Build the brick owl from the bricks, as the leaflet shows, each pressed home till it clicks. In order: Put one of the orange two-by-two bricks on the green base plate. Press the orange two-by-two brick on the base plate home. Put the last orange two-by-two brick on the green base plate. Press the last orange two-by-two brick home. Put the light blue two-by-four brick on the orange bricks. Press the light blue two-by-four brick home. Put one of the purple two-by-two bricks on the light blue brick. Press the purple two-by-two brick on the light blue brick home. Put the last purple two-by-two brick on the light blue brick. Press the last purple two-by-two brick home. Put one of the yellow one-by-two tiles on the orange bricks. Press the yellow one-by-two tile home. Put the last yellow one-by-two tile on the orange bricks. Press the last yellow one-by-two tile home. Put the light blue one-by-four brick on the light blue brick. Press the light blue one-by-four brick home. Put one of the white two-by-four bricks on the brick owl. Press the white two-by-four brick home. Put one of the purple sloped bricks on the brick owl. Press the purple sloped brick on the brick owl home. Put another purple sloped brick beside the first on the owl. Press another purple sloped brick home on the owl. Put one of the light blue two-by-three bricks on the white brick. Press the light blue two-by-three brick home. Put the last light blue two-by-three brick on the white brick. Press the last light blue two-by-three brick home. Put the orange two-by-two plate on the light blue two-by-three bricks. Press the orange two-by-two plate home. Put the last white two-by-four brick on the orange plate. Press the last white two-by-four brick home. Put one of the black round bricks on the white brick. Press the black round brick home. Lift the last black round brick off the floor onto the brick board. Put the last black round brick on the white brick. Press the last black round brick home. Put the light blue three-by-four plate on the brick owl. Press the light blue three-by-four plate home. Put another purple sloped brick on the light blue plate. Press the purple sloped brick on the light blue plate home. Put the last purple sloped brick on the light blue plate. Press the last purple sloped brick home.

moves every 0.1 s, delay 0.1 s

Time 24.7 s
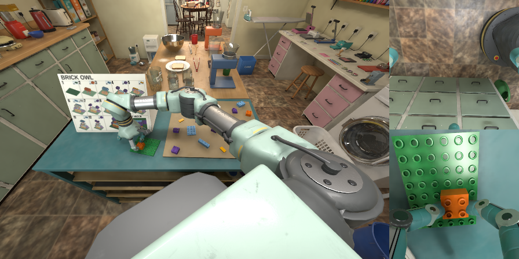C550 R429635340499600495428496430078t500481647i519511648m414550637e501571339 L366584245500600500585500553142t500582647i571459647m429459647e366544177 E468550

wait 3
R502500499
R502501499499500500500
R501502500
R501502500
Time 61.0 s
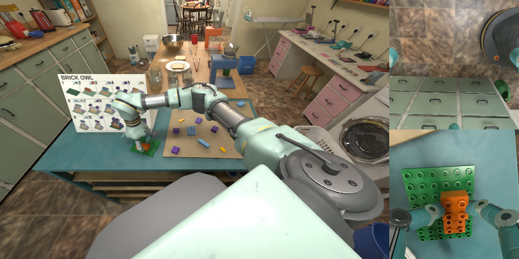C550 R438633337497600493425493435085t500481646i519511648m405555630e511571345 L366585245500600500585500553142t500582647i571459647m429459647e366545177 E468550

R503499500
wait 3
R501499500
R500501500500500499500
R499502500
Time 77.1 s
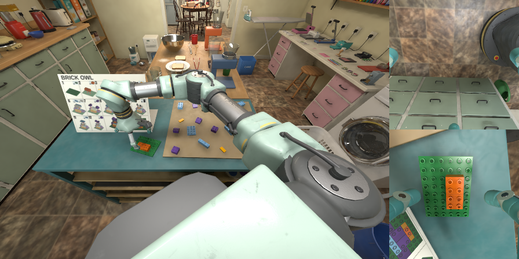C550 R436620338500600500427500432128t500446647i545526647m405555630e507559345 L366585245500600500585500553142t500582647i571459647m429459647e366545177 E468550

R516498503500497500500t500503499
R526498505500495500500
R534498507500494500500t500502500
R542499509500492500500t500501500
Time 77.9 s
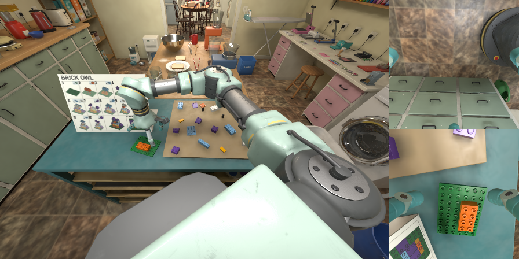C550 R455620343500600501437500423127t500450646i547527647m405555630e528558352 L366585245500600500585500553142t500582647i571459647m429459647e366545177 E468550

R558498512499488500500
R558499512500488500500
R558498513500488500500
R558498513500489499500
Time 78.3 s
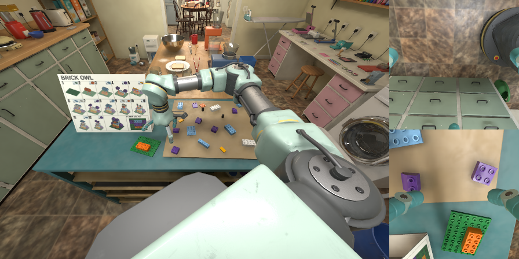C550 R472618351500600500447500415127t500450646i547527647m405555630e545555358 L365583249500600500585500553142t500582647i571459647m429459647e365543181 E468550

R558498513500489499500
R559498512500488500500
R559498512500488500500
R559498513500488500500
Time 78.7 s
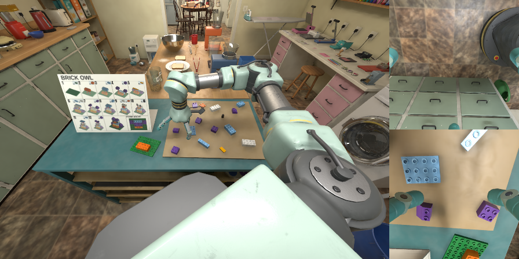C550 R490617355500600500458500409127t500450646i547527647m405555630e563553356 L365583249500600500585500553142t500582647i571459647m429459647e365543181 E468550

R558499513500489500500
R558499513500489500500
R558499512500489500500
R558499512500488499500
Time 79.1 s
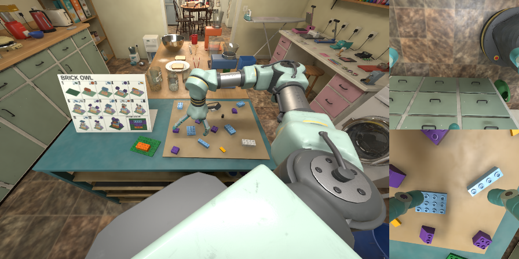C550 R507617360499600500470500405127t500450646i547527647m405555630e580551351 L365583249500600500585500553142t500582647i571459647m429459647e365543181 E468550

R558499512500488499500
R557499512500488499500
R557499513500489500500
R556498512500489500500
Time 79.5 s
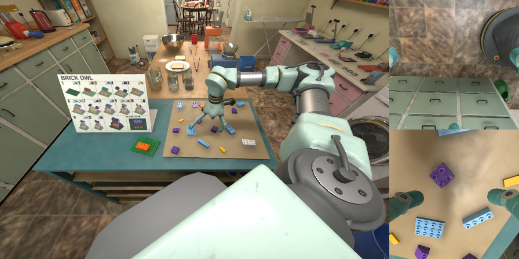C550 R526619359500600500482500402127t500450646i547527647m405555630e595552338 L366585245500600500585500553142t500582647i571459647m429459647e365545177 E468550

R554499512500489500500
R546505510500491500500
R536512507500493500500
R522517504
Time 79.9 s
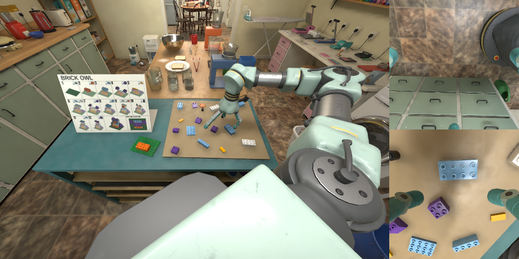C550 R542620363500600500493500400127t500450646i547527647m405555630e605552330 L366584245500600500585500553142t500582647i571459647m429459647e365545177 E468550

R512519502
R505514500
hold
R500502499
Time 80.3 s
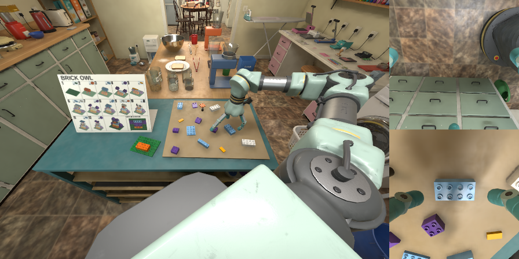C550 R546626364500600500496500400127t500450646i547527647m405555630e606553329 L365585245500600500585500553142t500582647i571459647m429459647e365545177 E468550

hold
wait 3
R500499499
R499499499
hold
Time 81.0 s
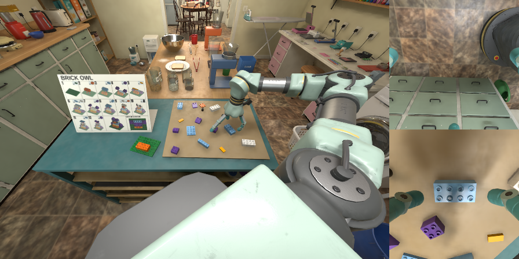C550 R546626364500600500496500400127t500450646i547527647m405555630e606553330 L366585245500600500585500553142t500582647i571459647m429459647e365545177 E468550

hold
hold
hold
R499507497500499500500
R498515496
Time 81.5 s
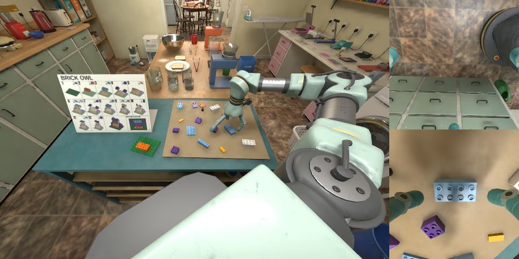C550 R546626364500600500496500400127t500450646i547527647m405555630e606553330 L366585245500600500585500553142t500582647i571459647m429459647e365545177 E468550

R498518496
R499516497
R500513498
R500511499
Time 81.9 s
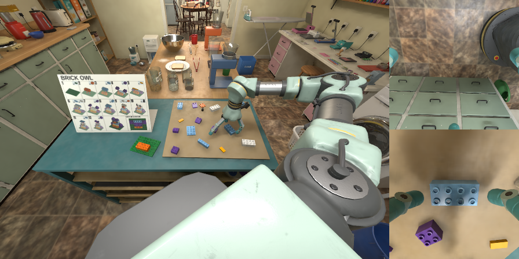C550 R545632363500600500497500400127t500450646i547527647m405555630e605555330 L366585245500600500585500553142t500582647i571459647m429459647e365545177 E468550

R500511499
R500511500
hold
hold
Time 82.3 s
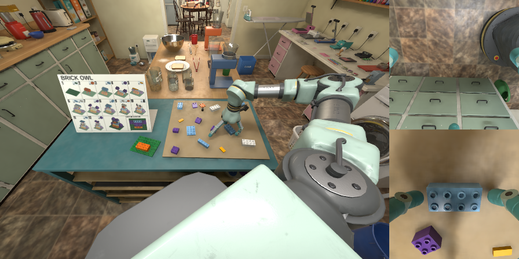C550 R545636363500600500497500400127t500450646i547527647m405555630e604556331 L366585245500600500585500553142t500582647i571459647m429459647e365545177 E468550

hold
hold
hold
Rt500516499i487492500
hold
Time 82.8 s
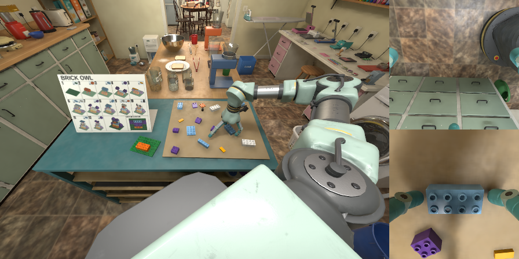C550 R545636363500600500497500400122t500454646i544526647m405555630e604556331 L366585245500600500585500553142t500582647i571459647m429459647e365545177 E468550

R501499499i488493500
hold
Rt500505499i493494499
Rt500506499i493493499
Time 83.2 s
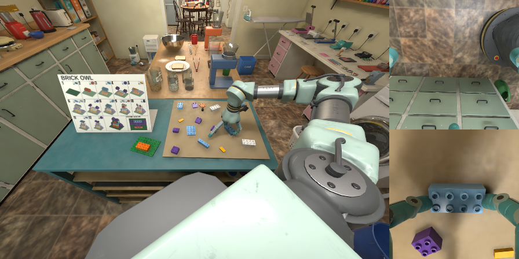C550 R545636363500600500497500400111t500462645i536523647m405555630e605556331 L366585245500600500585500553142t500582647i571459647m429459647e365545177 E468550

Rt500505500
Rt500504500i494492499
hold
Rt500503500
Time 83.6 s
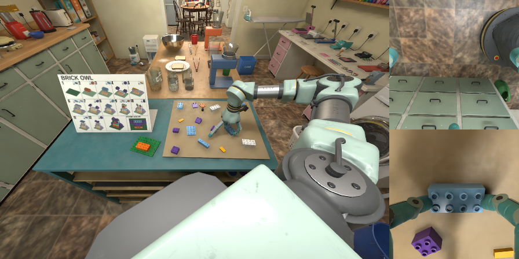C550 R545636363500600500497500400111t500462646i536522647m405555630e605556331 L366585245500600500585500553142t500582647i571459647m429459647e365545177 E468550

R501501499t500504500
hold
Ri495494499
hold
Rt500506499
hold
Ri495494500
R501499499
R501496499i494494500
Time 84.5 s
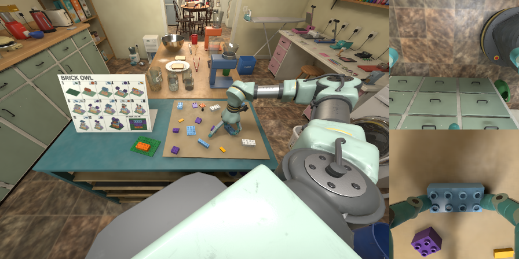C550 R545636363500600500497500400111t500461647i536522647m405555630e605556331 L366585245500600500585500553142t500582647i571459647m429459647e365545177 E468550

R501493499
R501488500t500506498i494494499
R500483500t500508497i493492498
R500480499t500508497i492490497
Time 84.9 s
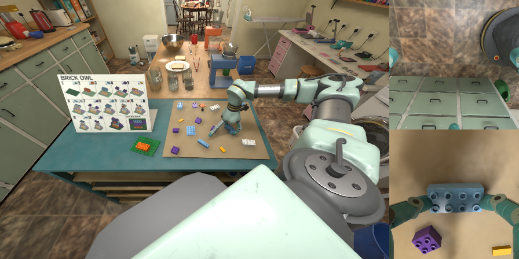C550 R544631368500600500497500400109t500463646i535522647m405555630e604554335 L365583249500600500585500553142t500582647i571459647m429459647e365543181 E468550

R500477499t500510497i492488497
R500478499t500511496i491486496
R500484499t500513496i490484496
hold
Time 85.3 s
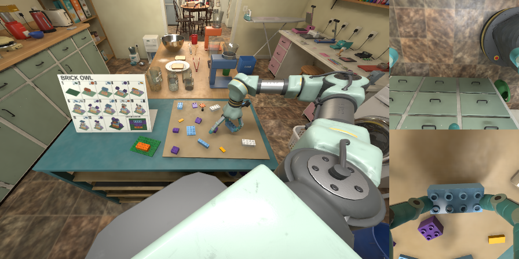C550 R545627363500600500497500400109t500464645i535522647m405555630e606554330 L366585245500600500585500553142t500582647i571459647m429459647e365545177 E468550

hold
hold
hold
R494496498500499500500
R487494496500497500500
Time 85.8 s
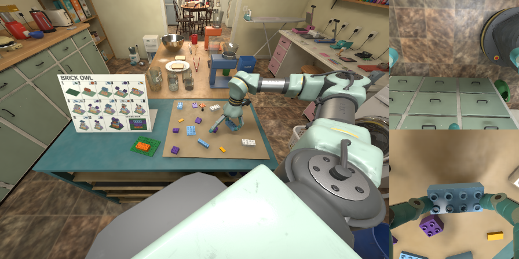C550 R545626363500600500497500400109t500464645i536521647m405555630e606554330 L366585245500600500585500553142t500582647i571459647m429459647e365545177 E468550

R477494494500495500500
R469496493500494499500e478498519
R459497492500492499500
R453498491500491499500
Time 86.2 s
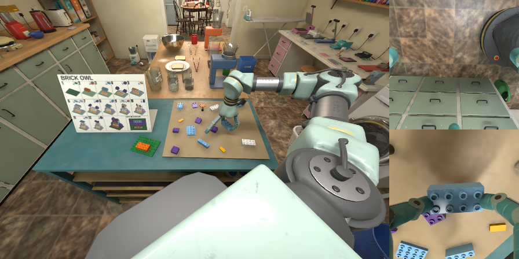C550 R536625361500600500503500400109t500464645i536521647m405555630e600553335 L366585245500600500585500553142t500582647i571459647m429459647e365545177 E468550

R448498489500490500500
R446498488500490500500
R445499487500490500500
R445499487500489500500
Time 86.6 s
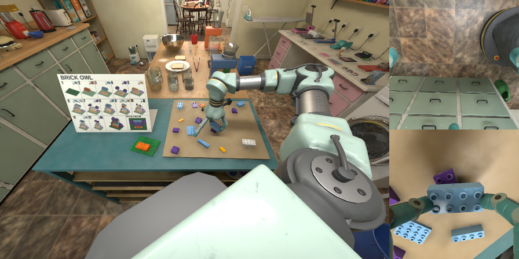C550 R518623363501600500514500401109t500464645i536521647m405555630e586552348 L365582249500600500585500553142t500582647i571459647m429459647e365543181 E468550

R444499487500489500500
R444499487500489500500
R444499488500489500500e443499518
R444499488500489500500
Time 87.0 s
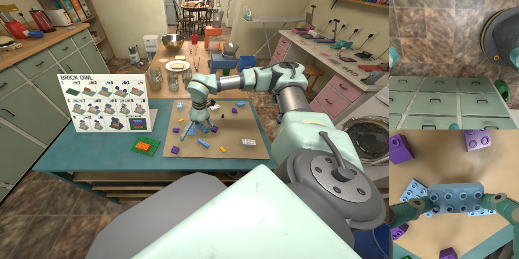C550 R501623359502600500526499403109t500464645i536521647m405555630e569553355 L365582249500600500585500553142t500582647i571459647m429459647e365543181 E468550

R444499488500489500500
R444498488500489500500
R445498488500489500500
R445499488500489500500
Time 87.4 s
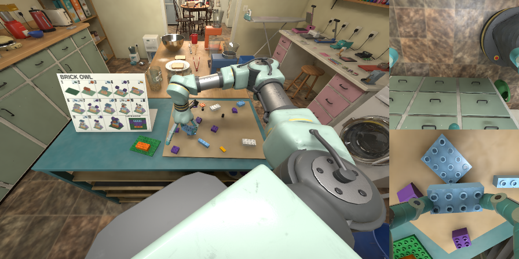C550 R482628351502600500538499408109t500464645i536521647m405555630e551558354 L366588242500600500584500554142t500582647i571459647m429459647e367549175 E468550

R445499488500490500500
R444499489500490500500
R445499488500489501500
R445499488500489501500
